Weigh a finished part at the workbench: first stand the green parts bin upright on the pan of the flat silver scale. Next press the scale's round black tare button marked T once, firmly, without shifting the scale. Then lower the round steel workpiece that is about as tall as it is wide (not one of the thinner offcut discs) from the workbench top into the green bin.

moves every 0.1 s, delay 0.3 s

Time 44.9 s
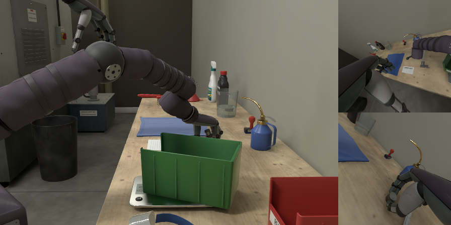C513 R539597526523597511586474543021t515524639i524559640m506560640r491533563l478533556e461513436 L443506495500600500430500429114t515524637i521391641m504391641r487390636l472389618e335468494

hold
Rt500512497r500502499l499501499
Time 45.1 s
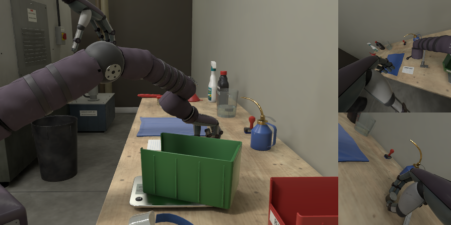C513 R539597526523597511586474543021t515524639i524559640m506560640r491534560l478534554e461513436 L443506495500600500430500429114t515524637i521391641m504391641r487390636l472389618e335468494

hold
hold
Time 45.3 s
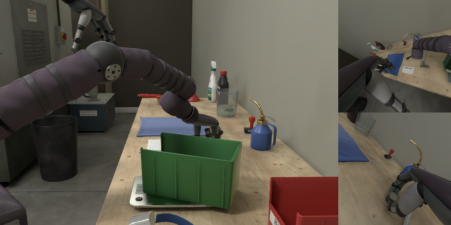C513 R539597526523597511586474543021t515524639i524559640m506560640r491535559l478534553e461513436 L443506495500600500430500429114t515524637i521391641m504391641r487390636l472389618e335468494

R499493499
R499486499
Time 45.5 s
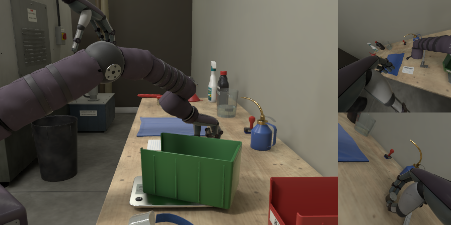C513 R539597526523597511586474543021t515524639i524559640m506560640r491536558l477535552e461513436 L443506495500600500430500429114t515524637i521391641m504391641r487390636l472389618e335468494

R499475499
R498468499
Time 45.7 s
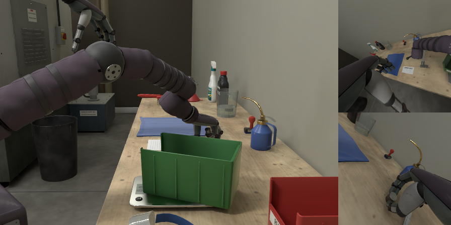C513 R539597526523597511586474543021t515524639i524559640m506560640r491537558l477535552e461513436 L443506495500600500430500429114t515524637i521391641m504391641r487390636l472389618e335468494

R498468500
R498475500
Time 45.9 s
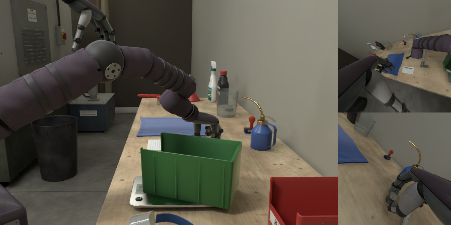C513 R539596526523597511586474543021t515524639i524559640m506560640r491537558l477535552e461512435 L443506495500600500430500429114t515524637i521391641m504391641r487390636l472389618e335468494

R499485500
hold
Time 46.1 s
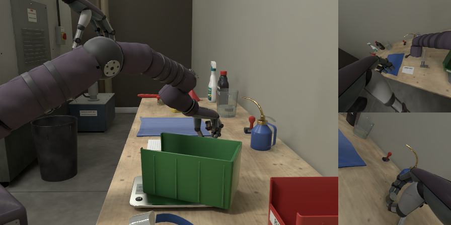C513 R539589526523597512586474543021t515524639i524559640m506560640r491537558l477535552e461510434 L443506495500600500430500429114t515524637i521391641m504391641r487390636l472389618e335468494

hold
hold
